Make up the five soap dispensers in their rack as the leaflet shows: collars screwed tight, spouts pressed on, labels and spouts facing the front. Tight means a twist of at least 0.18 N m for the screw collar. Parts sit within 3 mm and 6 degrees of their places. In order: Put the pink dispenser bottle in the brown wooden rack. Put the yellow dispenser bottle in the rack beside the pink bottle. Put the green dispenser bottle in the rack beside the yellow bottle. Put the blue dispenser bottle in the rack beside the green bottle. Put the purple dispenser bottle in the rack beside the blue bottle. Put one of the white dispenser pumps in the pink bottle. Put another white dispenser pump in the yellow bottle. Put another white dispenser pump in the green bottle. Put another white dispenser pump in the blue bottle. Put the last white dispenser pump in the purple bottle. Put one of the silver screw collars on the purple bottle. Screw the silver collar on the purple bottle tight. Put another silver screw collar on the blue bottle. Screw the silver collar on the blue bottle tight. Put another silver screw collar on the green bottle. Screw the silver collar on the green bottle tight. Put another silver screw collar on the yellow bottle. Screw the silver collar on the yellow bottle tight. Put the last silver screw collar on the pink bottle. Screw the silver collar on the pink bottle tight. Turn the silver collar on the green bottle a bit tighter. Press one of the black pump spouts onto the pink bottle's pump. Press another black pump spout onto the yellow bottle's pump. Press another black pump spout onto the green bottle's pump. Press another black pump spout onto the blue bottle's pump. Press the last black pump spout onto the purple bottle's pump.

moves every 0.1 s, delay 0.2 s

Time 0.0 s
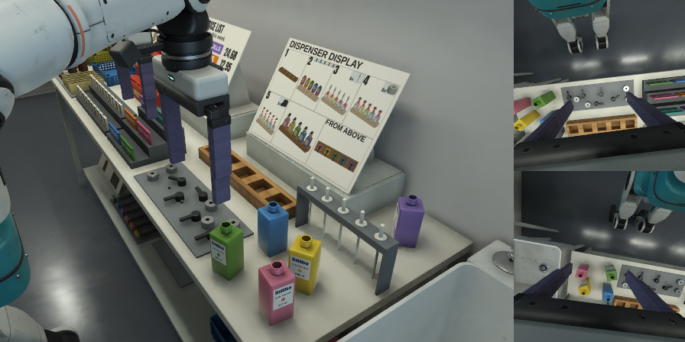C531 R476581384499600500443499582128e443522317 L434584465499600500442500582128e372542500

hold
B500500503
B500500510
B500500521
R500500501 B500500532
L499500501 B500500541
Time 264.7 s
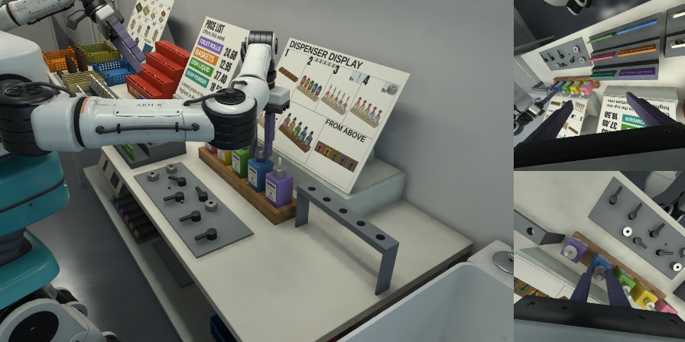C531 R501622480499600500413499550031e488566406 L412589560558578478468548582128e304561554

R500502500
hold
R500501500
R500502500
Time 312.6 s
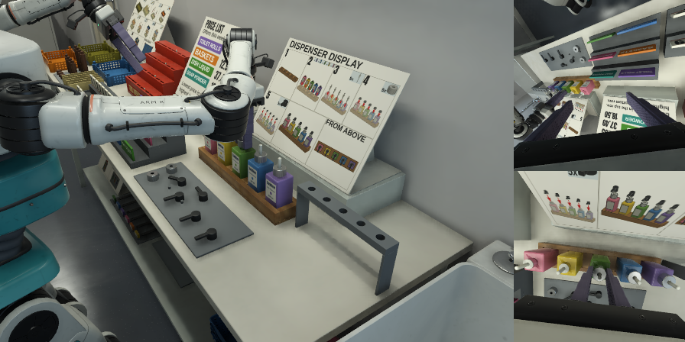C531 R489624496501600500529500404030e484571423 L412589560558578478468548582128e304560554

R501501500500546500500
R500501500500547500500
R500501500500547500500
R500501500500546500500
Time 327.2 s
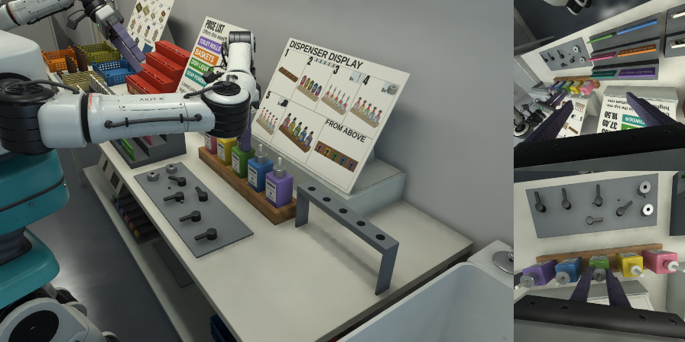C531 R490625497500600501494499600031e484569422 L412589560558578478468548582128e304560554

R500501500500546500500
R500501500500546501500
R500501500501545501500
R500502500501545500500
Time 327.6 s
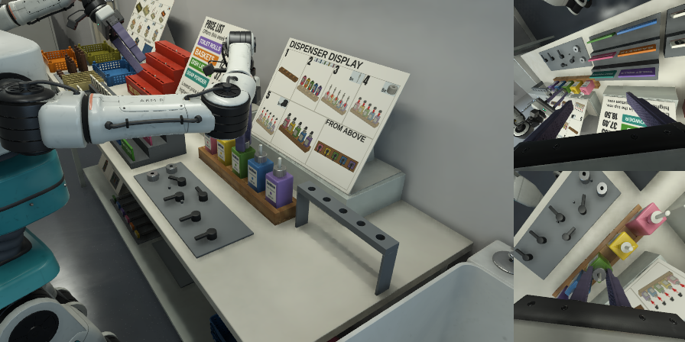C531 R490626496500600501560500580031e484570423 L412589560558578478468548582128e304560554

R500501501500545500500
R500501501500545500500
R500501501501545500500
R500501500501546500500
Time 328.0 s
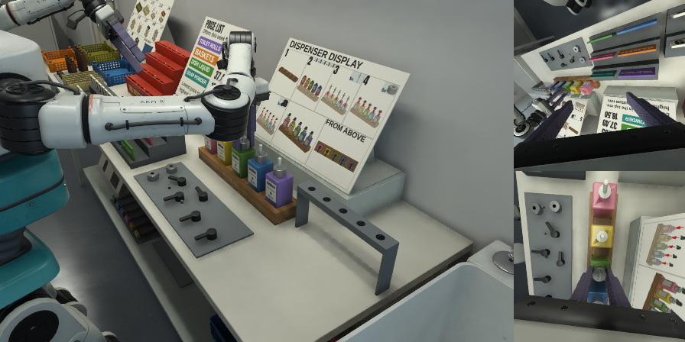C531 R490626496500600500595499532031e484571423 L412589560558578478468548582128e304560554

R501501501500546500500
R501501501500545500500
R501501500501545500500
R501501500501545500500
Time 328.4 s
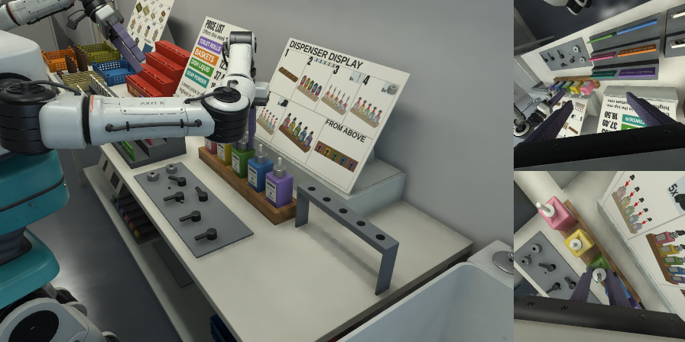C531 R490626496500600500589500455031e484572423 L412589560558578478468548582128e304560554

R501501501500545500500
R500501501500546499500
R500501500500546499500
R501501500501545500500
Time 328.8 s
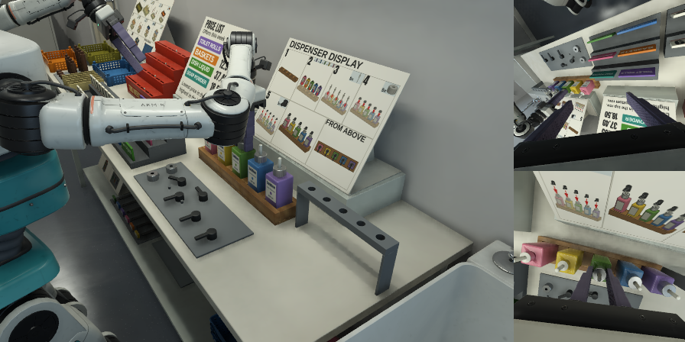C531 R489626496501600500547499412031e484573423 L412589560558578478468548582128e304560554

R501501500500545500500
R501501500500545500500
R501501500500545500500
R501501500500546500500
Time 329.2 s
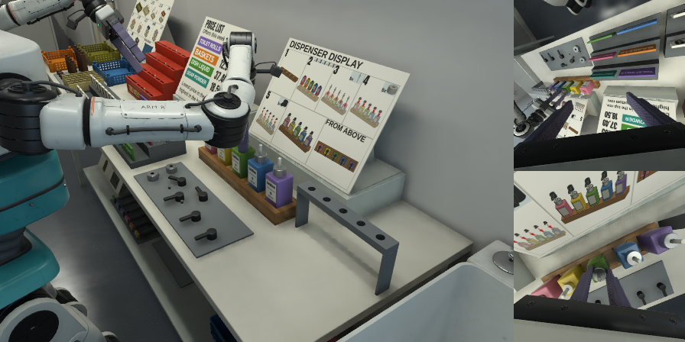C531 R489626496500600500471500404031e484574423 L411589560558578478468548582128e304560554

R501501500500546500500
R500501500500545499500
R500502500500545499500
R501501500500538500500
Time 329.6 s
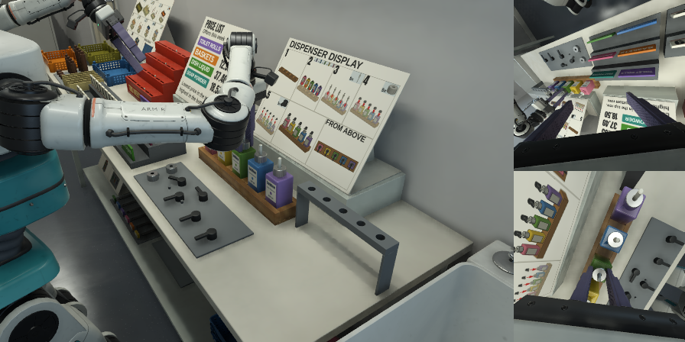C531 R489626497500600500421500438031e483576423 L412589560558578478468548582128e304560554

R501501500500520500500
hold
hold
R500501500500500500515
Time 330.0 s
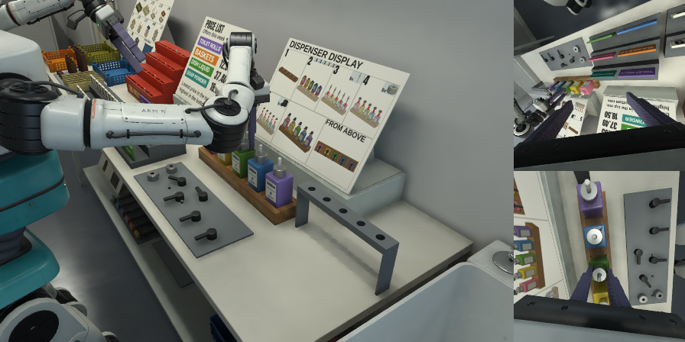C531 R489626497499600500405499470031e483577424 L412589560558578478468548582128e304560554

R500501500500500500510
hold
hold
hold
hold
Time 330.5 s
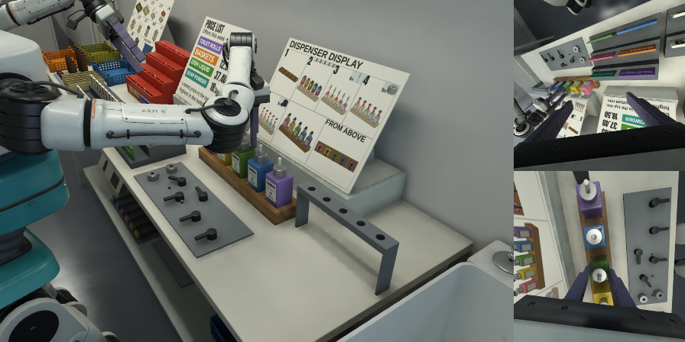C531 R489626497499600500405499470046e483577423 L412589560558578478468548582128e304561554

R500500500500498500500
R500500500500482500500
R500500500500461500500
R500500500500450499500
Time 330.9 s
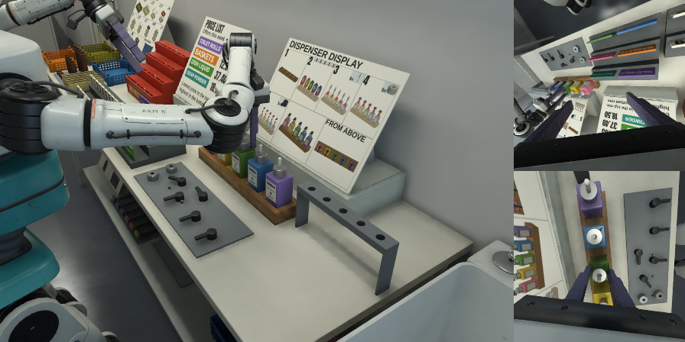C531 R489626497499600500406499465041e483577423 L412589560558578478468548582128e304560554

R500500500500448499500
R500500501500448500500
R500500500500448500500
R500500500500448500500
